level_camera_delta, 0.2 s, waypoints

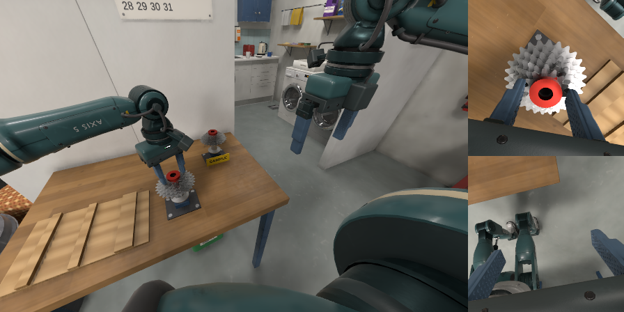R 174 169 271, 0 100 0, 91 0 42, 110. L -179 322 327, 0 100 0, -66 0 -75, 52. Base. Camera 469, 0 62 79, 100 0 0

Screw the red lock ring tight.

L500499500501447500500 B500500500
